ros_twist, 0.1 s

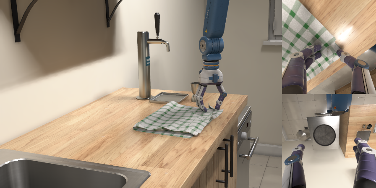R 533 -233 1334, 0 0 -100, 0 100 0, 126, tips 0 -75 146, 12 74 147, -12 74 147. L 435 290 934, 0 0 -100, -77 -64 -1, 39, tips 0 28 146, 12 -27 147, -12 -27 147. Camera 76 1709 1340, 40 -88 -23, -91 -41 -4

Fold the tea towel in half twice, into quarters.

right_twist: {linear: {x: 0.000, y: 0.000, z: 0.000}, angular: {x: 0.00, y: 0.00, z: 0.00}}
right_gripper: {position: 0.126}
right_thumb: {thumb_x: 0.000, thumb_y: 0.000, thumb_z: 0.000}
right_index: {index_x: 0.000, index_y: 0.000, index_z: 0.000}
right_middle: {middle_x: 0.000, middle_y: 0.000, middle_z: 0.000}
left_twist: {linear: {x: -0.002, y: -0.004, z: -0.001}, angular: {x: 0.00, y: 0.00, z: 0.00}}
left_gripper: {position: 0.037}
left_thumb: {thumb_x: 0.000, thumb_y: -0.027, thumb_z: -0.004}
left_index: {index_x: 0.000, index_y: 0.029, index_z: 0.000}
left_middle: {middle_x: 0.000, middle_y: 0.029, middle_z: 0.000}
